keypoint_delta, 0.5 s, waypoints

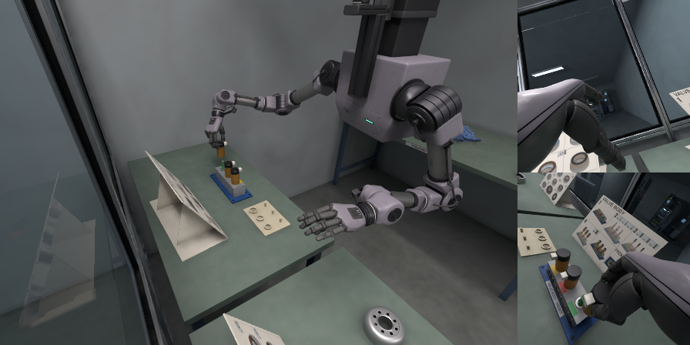R -197 588 1174, 15 99 -8, -44 0 -90, 33, tips 16 20 124, 22 69 126, 5 68 125, -12 43 55, -28 40 51. L 143 506 510, -82 58 -7, 50 75 43, 96, tips 15 12 123, 26 -105 124, 5 -106 125, -16 -106 122, -40 -102 103. Base. Camera 786, 0 54 84, 100 0 0

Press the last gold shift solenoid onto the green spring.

R510504470488499499517499520t502528492i499485496m500486495r500500500l500499501 L500500500500500500499500500 B500500500
